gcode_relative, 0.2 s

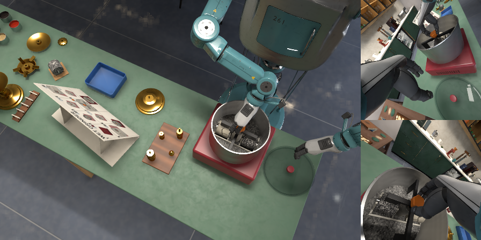R 478 -5 252, 0 0 -100, 95 -31 0, 31, tips 16 23 124, 20 68 125, 3 68 125. L 476 254 282, 0 0 -100, -59 81 0, 55, tips 15 -11 125, 21 -82 126, 5 -82 126. Base. Camera 986 9 1360, -35 -20 -92, -46 89 -2

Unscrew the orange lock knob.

T1 G91 G1 X0.4 Y0.8 Z-0.8 A-0.1 B-0.2 C7.6 S15.8
T1 M100 (thumb) -2.1 0.0 -0.3
T2 G91 G1 X0.0 Y0.0 Z0.0 A0.0 B0.0 C0.0 S55.6
